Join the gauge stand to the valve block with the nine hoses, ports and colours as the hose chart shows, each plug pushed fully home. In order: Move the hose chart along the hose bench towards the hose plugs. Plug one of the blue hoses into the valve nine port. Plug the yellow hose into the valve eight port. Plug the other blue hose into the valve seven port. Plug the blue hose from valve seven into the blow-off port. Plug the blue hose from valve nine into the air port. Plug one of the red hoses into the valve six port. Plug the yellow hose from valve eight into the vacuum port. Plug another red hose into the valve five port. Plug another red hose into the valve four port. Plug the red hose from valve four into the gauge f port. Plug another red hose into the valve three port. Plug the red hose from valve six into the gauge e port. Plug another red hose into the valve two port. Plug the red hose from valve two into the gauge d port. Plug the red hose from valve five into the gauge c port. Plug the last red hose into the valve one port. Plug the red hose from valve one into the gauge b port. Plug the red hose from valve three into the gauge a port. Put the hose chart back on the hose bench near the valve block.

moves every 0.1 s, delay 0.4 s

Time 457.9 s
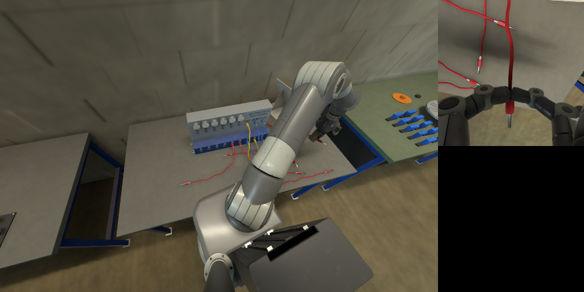C556 R646673383508600496587495549000t500486658i530617663m500509661r470617663e567558341 E476556

R486443511500479502500
R482444509500478503500t500506496i500498501m500491494r500498502
R479446506501477503500
R475448502501476503500t500507496i500498501m500489493r500498502
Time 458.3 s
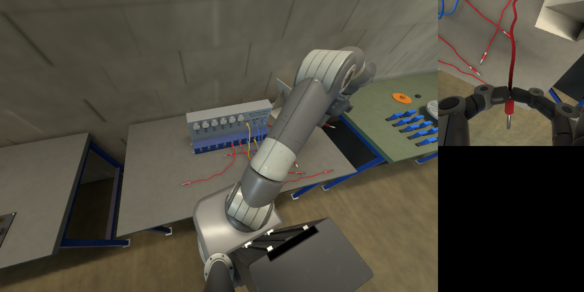C556 R642647390507600499570496572000t500486658i530617663m500509661r470617663e562549335 E476556

R471450497500476504500
R467454494499475504500t500508496i500498501m500488493r500500499
R464458491499475503500t500508495i500498502m500487492r500502498
R460462487499476503500
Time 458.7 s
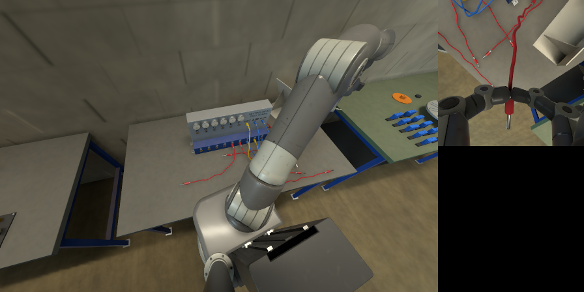C556 R633623393504600502541496591000t500486658i530615665m500509661r470616665e558541328 E476556

R456465484499476503500t500509495i500498502m500485491r500497502
R453468483499476503500
R451471482498477502500t500510494i500498501m500484490r500494504
R449474481498478502500
